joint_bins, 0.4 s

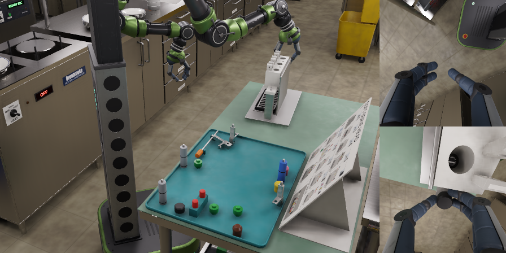R joints -20 26 75 -26 -71 -136, 653 -57 1061, -1 3 -100, -93 37 2, 21, tips 0 -18 145, 12 18 147, -12 22 147. L joints 2 -27 109 0 -110 0, 250 227 910, 19 1 -98, -98 -4 -19, 20, tips 0 19 145, 12 -18 147, -12 -18 147. Torso joints 840. Base. Camera -266 -1610 1772, 25 82 -51, 96 -29 0

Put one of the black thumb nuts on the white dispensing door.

128 129 126 126 126 135 13 128 128 128 128 128 128 128 128 128 128 128 128 128 128 128 42 128 128 128 128 128 128 128 128 128 128 128 128 128
